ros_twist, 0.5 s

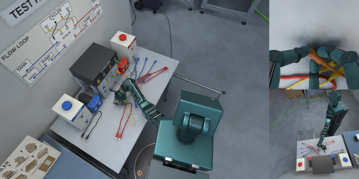R 355 446 841, -16 15 -98, 71 -67 -22, 17, tips 0 -19 152, 14 8 152, -14 8 152. Base. Camera -155 102 2055, 47 18 -86, 26 -96 -6

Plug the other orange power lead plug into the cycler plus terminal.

twist: {linear: {x: 0.004, y: 0.003, z: 0.010}, angular: {x: 0.10, y: 0.07, z: -1.02}}
gripper: {position: 0.002}
thumb: {thumb_x: 0.000, thumb_y: 0.000, thumb_z: 0.000}
index: {index_x: 0.000, index_y: 0.000, index_z: 0.000}
middle: {middle_x: 0.000, middle_y: 0.000, middle_z: 0.000}
cmd_vel: {linear: {x: 0.000, y: 0.000}, angular: {z: 0.000}}
